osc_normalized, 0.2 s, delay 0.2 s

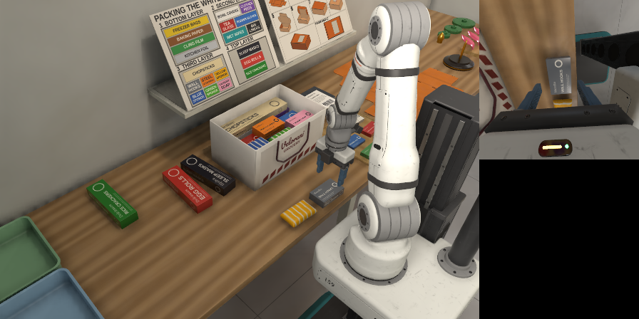R -121 -273 90, 1 0 -100, 3 100 0, 72. Base. Camera 741 243 986, -51 -56 -65, -73 68 0

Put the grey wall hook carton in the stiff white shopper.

[0.003, 0.004, -0.160, 0.000, 0.000, 0.000, -0.30, 0.000, 0.000, 0.000]
